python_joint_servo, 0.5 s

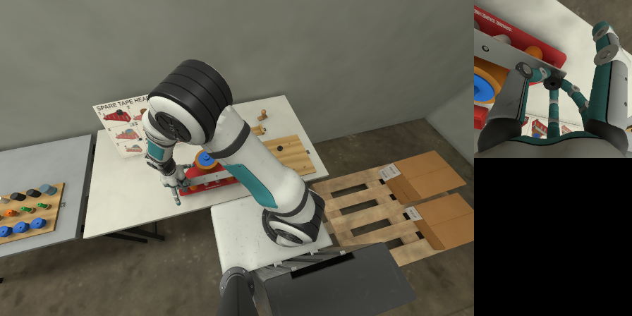R joints -49 36 116 0 28 -14, 368 352 984, 0 0 -100, 45 89 0, 24, tips 0 -20 145, 90 -29 145, 12 16 146, -10 17 146, -100 -32 140. Torso joints 848. Base. Head -15 61. Camera 5 174 1776, 47 -13 -87, -26 -97 0
arm.servo_j([-0.851, 0.637, 2.016, -0.002, 0.489, -0.250])
arm.gripper.move(0.024)
arm.move_thumb(0.000, -0.020, 0.145)
arm.move_index(0.090, -0.029, 0.145)
arm.move_middle(0.012, 0.016, 0.146)
arm.move_ring(-0.010, 0.017, 0.146)
arm.move_little(-0.100, -0.032, 0.140)
torso.move(0.848)
base.move(0.000, 0.000, 0.000)
head.move(-0.262, 1.063)

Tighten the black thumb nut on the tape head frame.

arm.servo_j([-0.847, 0.632, 2.022, 0.004, 0.486, 0.795])
arm.gripper.move(0.010)
arm.move_thumb(0.000, 0.014, 0.119)
arm.move_index(0.089, -0.029, 0.145)
arm.move_middle(-0.008, -0.011, 0.123)
arm.move_ring(0.005, -0.012, 0.123)
arm.move_little(-0.100, -0.032, 0.141)
